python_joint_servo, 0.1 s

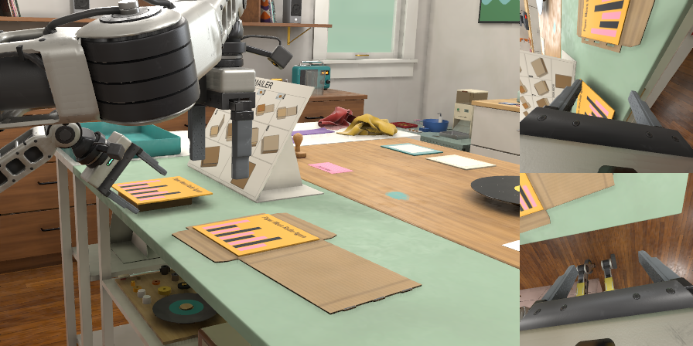R joints 98 41 -81 94 -83 104 -126, 465 -191 231, 0 0 -100, 0 -100 0, 110. L joints 14 20 -8 114 11 -76 -74, 535 254 76, 76 1 -65, -65 -1 -76, 84. Torso joints 380. Base. Camera 102 -888 402, 51 83 -23, 85 -52 2
right.servo_j([1.705, 0.722, -1.412, 1.636, -1.450, 1.810, -2.204])
right.gripper.move(0.110)
left.servo_j([0.247, 0.348, -0.136, 1.998, 0.196, -1.334, -1.291])
left.gripper.move(0.084)
torso.move(0.380)
base.move(0.000, 0.000, 0.000)

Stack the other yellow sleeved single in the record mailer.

left.servo_j([0.027, 0.464, 0.039, 2.067, 0.304, -1.045, -1.339])
